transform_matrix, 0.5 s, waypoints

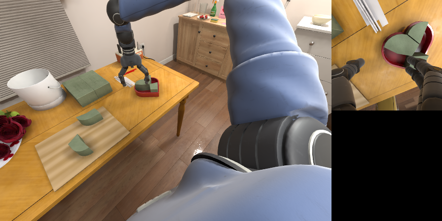R 755 -302 866, 0 -1 -100, -37 -93 1, 112, tips 0 -71 177, 15 63 178, -15 64 178. Camera 118 -53 1344, 53 -40 -75, -60 -80 0
matrix: 0.928 -0.373 0.001 0.755 -0.373 -0.928 -0.012 -0.302 0.005 0.011 -1.000 0.866; gripper: 0.112; thumb: 0.000 -0.071 0.177; index: 0.015 0.063 0.178; middle: -0.015 0.064 0.178

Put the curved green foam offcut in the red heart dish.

matrix: 0.986 -0.164 -0.005 0.691 -0.164 -0.986 -0.004 -0.166 -0.004 0.004 -1.000 0.870; gripper: 0.076; thumb: 0.000 -0.054 0.177; index: 0.015 0.041 0.171; middle: -0.015 0.042 0.172
